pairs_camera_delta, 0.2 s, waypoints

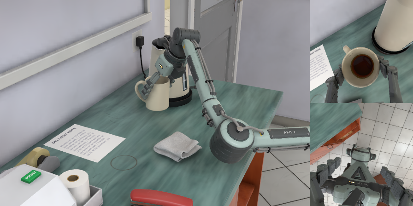R 613 -189 1201, 1 90 43, 95 -14 27, 116. L 2 -40 1255, -35 59 73, 75 -29 59, 77. Camera 614, -1 -90 -43

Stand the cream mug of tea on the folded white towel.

R: position x=+0 y=+0 z=+0 rotation rx=+0.0 ry=+0.0 rz=+0.0 | L: position x=+9 y=+10 z=-20 rotation rx=-0.4 ry=-0.4 rz=-0.6 grip=-15
